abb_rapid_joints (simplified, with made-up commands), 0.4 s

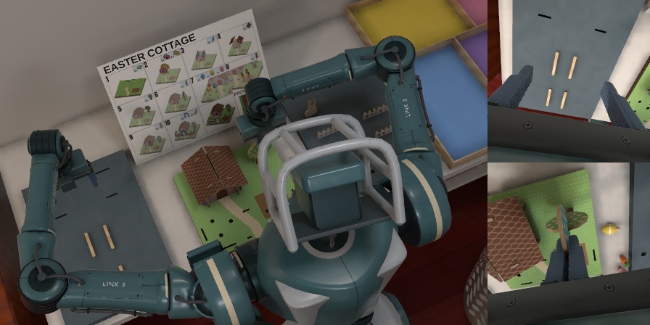R joints 101 23 -102 103 -82 80 79, 415 -43 146, 0 0 -100, 0 -100 0, 3. L joints 126 68 -125 93 -77 89 21, 451 419 216, 0 0 -100, 1 -100 0, 90. Torso joints 379. Base. Camera -360 291 1614, 45 -16 -88, -41 -91 -4
T_ROB_R: MoveAbsJ [100.7,22.5,-102.5,103.2,-81.9,79.6,79.1], v10, fine, tool0;
T_ROB_R: g_MoveTo 3.1;
T_ROB_L: MoveAbsJ [126.5,67.7,-124.6,93.0,-77.0,89.1,21.5], v10, fine, tool0;
T_ROB_L: g_MoveTo 89.8;
Set_torso [379.4];
Set_base [0.0,0.0,0.0];

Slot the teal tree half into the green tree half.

T_ROB_R: MoveAbsJ [98.3,22.3,-104.2,103.2,-84.7,77.4,79.5], v80, fine, tool0;
T_ROB_R: g_MoveTo 0.4;
Set_base [0.1,0.0,0.0];
